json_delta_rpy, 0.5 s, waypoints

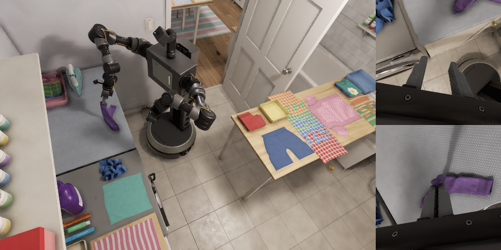R 559 -158 1000, 46 -3 -89, -62 -73 -29, 3. L 466 220 1070, 35 -35 -87, -80 -59 -9, 38. Base. Camera 924 897 2238, -45 -34 -83, -70 71 9

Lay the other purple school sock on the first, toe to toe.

{"right": {"position": {"x": -52.7, "y": -27.0, "z": -95.6}, "rotation": {"roll": 25.6, "pitch": -4.2, "yaw": -4.9}}, "left": {"position": {"x": 0.0, "y": 0.1, "z": -0.1}}}
